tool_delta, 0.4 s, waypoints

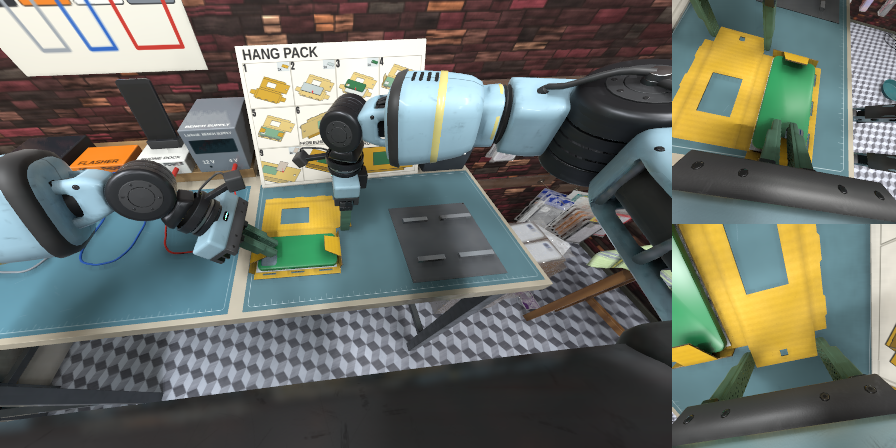R 16 392 350, 0 100 0, -8 0 100, 85. L -129 373 235, 62 79 5, 9 0 -100, 10. Base. Head -6 52. Camera 405, 0 79 62, 100 0 0

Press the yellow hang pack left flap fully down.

R499500501500500500495 L502500500500499500500 B500500500
